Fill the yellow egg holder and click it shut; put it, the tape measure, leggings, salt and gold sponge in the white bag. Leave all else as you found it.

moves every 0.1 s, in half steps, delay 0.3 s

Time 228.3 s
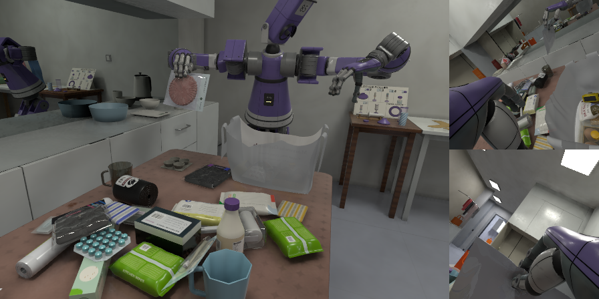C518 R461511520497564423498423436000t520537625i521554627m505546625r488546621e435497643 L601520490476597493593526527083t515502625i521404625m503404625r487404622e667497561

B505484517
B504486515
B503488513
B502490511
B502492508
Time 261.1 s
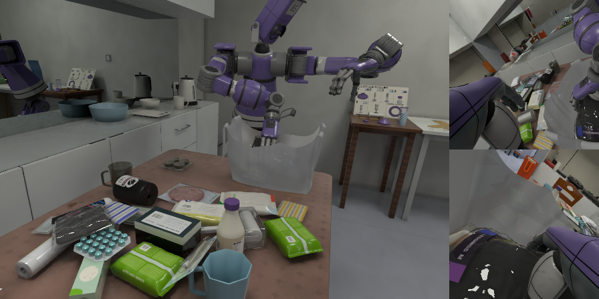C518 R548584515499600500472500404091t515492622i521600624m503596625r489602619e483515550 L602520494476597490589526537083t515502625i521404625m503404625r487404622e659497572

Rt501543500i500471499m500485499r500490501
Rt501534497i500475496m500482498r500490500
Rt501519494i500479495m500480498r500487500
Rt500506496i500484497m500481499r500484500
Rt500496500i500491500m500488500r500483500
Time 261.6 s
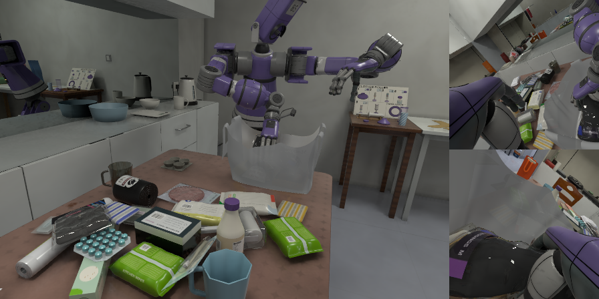C518 R548584515499600500472500404036t516525625i521572625m504582624r488589621e483515550 L602520494476597490589526537083t515502625i521404625m503404625r487404622e659497572

Rt499493502i500496501m500494501r500483500
Rt499495502m500496501r500483500
Rt499496501i500500501m500500501r500491501
Rt499481502i500521503m500521503r498517503
Rt499462498i500543499m500543499r499544499
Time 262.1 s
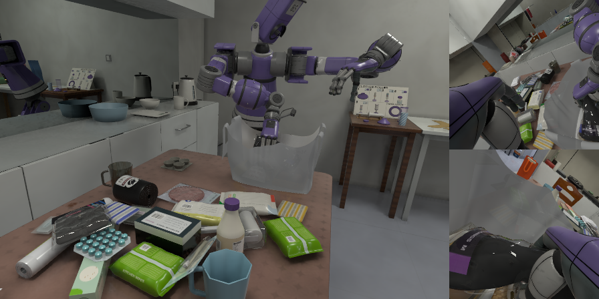C518 R548584515499600500472500404015t516529623i521558624m504561624r488566622e483515550 L602520494476597490589526537083t515502625i521404625m503404625r487404622e659497572

Rt498460493i500549492m500550493r501552492
Rt499467488i500537488m500537490r503538489
Rt499479488i500527486m500526488r503522489
Rt501488491i500511494m501515491r501515490
Rt501499499i499500500m500502499r499504498
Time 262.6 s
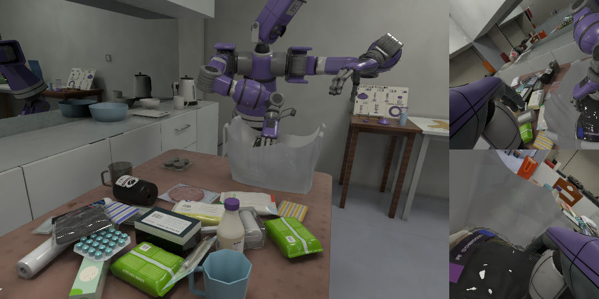C518 R548584515499600500472500404096t514488622i521601624m504601625r486601622e483515550 L602520494476597490589526537083t515502625i521404625m503404625r487404622e659497572

Rt501506503i500495503m500495503r499497502
Rt501507504m500493504r499494504
Rt500504503
Ri500499501
hold
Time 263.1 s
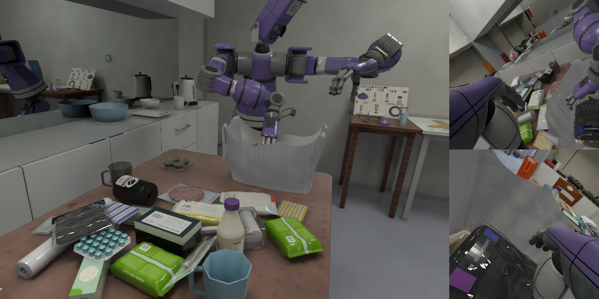C518 R548584515499600500472500404096t515472613i521620615m504622616r488622612e483515550 L602520494476597490589526537083t515502625i521404625m503404625r487404622e659497572

hold
R500492500
R500474500
R500454500
R500440500499500501500
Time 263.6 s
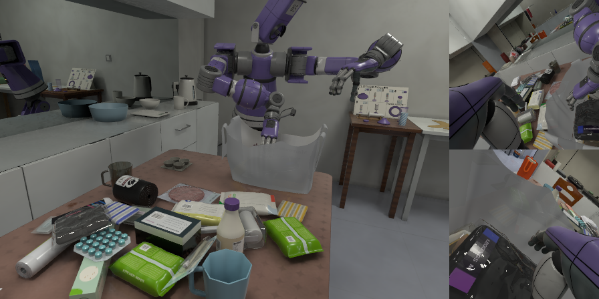C518 R548584515499600500472500404096t515475616i521619616m504619617r488620614e483515550 L602520494476597490589526537083t515502625i521404625m503404625r487404622e659497572

R501430501497500503500e497458494
R501414501494500503500e497446494
R501402501490500504500e499442496
R503400503487500504500e500444497
R504396507486498505500e501442499
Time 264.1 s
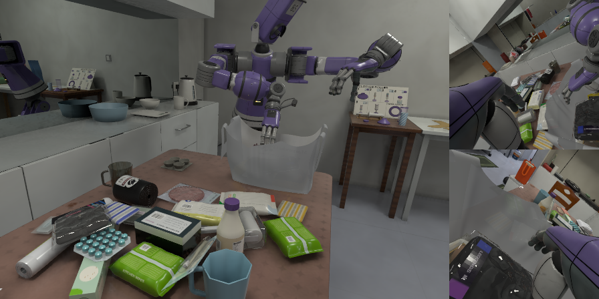C518 R548569515498600498472498404096t515475616i521619616m504619617r488620614e482506549 L602520494476597490589526537083t515502625i521404625m503404625r487404622e659497572

R505396512483496505500e506442500
R506396516480494505500e508438503
R509402519479494506500e514416509
R509416519481494506500e516406515
R505450512488496505500e511436512
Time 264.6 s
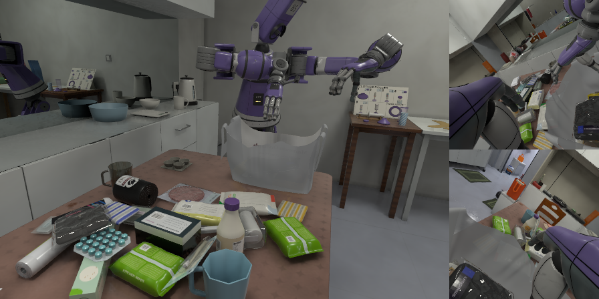C518 R549542516496599484474484405096t515475616i521619616m504619617r488620614e482491549 L602521494476597490589526537083t515502625i521404625m503404625r487404622e659497572

hold
hold
hold
hold
hold
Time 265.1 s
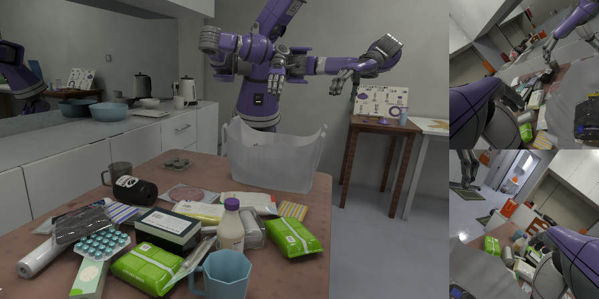C518 R550529519493596473478472406096t515475616i521619616m504619617r488620614e484478551 L602521494476597490589525537083t515502625i521404625m503404625r487404622e659497572

hold
hold
hold
hold
hold
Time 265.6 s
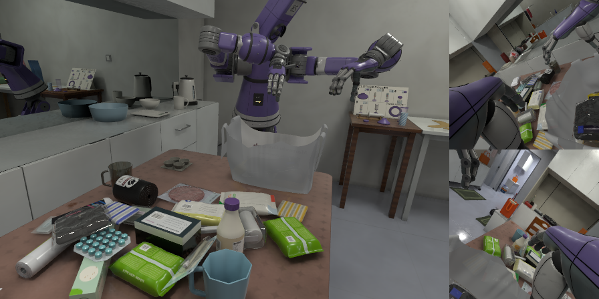C518 R550528519493596473478473406096t515475616i521619616m504619617r488620614e484478551 L602520494476597490589526537083t515502625i521404625m503404625r487404622e659497572

hold
hold
hold
hold
hold
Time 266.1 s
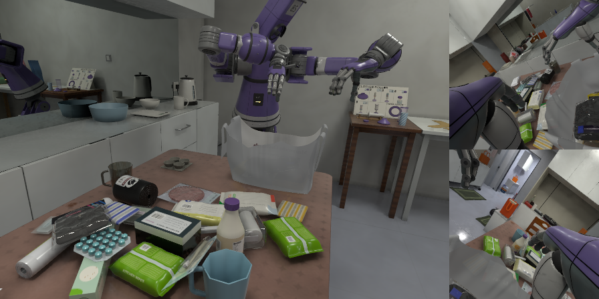C518 R550528519493596473478473406096t515475616i521619616m504619617r488620614e484478551 L602520494476597490589526537083t515502625i521404625m503404625r487404622e659497572

done
